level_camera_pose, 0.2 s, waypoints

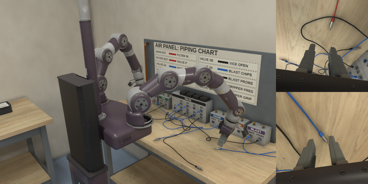R 407 752 1226, -23 96 18, -63 0 -78, 32. L 7 663 1664, 18 97 -18, 68 1 73, 32. Base. Camera 802, -2 34 94, 100 6 0
R602688556477596518437500422032 L502666666518597482568501573032 B500500500

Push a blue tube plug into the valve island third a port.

R600696557477596516442500419032
